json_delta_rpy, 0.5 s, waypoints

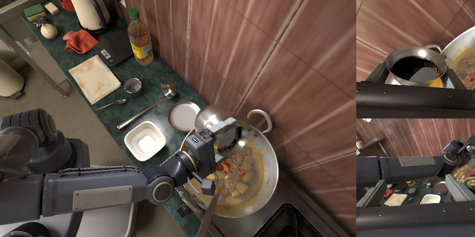R 348 -63 427, 21 97 -7, 92 -22 -33, 110. L 640 205 326, 78 61 -15, 22 -49 -85, 85. Camera 520 28 841, -4 39 -92, 100 8 0

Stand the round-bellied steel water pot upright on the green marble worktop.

{"right": {"rotation": {"roll": -0.1, "pitch": -0.1, "yaw": 0.0}}, "left": {"position": {"x": -2.3, "y": 4.3, "z": 14.0}, "rotation": {"roll": -8.7, "pitch": -4.1, "yaw": 0.3}, "grip": 0.69}}
